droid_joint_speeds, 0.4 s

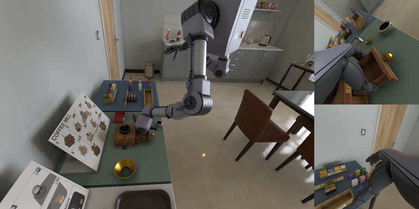R joints -11 8 138 23 -67 23, 441 -205 409, 29 49 -82, 96 -12 27, 96, tips 15 -12 123, 26 105 124, 5 106 125, -16 106 122, -40 102 103. L joints -34 27 93 65 -32 -73, 203 366 44, 8 9 -99, -72 70 0, 75, tips 15 -3 125, 25 -94 126, 5 -94 125, -12 -43 56, -28 -40 51. Torso joints 686. Base. Camera -267 833 759, 50 -65 -57, -76 -65 6

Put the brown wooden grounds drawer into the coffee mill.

[0.00, 0.00, 0.00, 0.00, 0.00, 0.00, 0.00, 0.000, 0.000, 0.000, 0.000, 0.000, 0.000, 0.000, 0.000, 0.000, 0.000, 0.000, 0.000, 0.000, 0.000, 0.000, 0.02, 0.02, -0.01, 0.02, -0.01, 0.00, 0.37, 0.000, 0.000, 0.000, 0.000, 0.000, 0.000, 0.000, 0.000, 0.000, 0.000, 0.000, 0.000, 0.000, 0.000, 0.000, 0.000, 0.000, 0.000, 0.000]
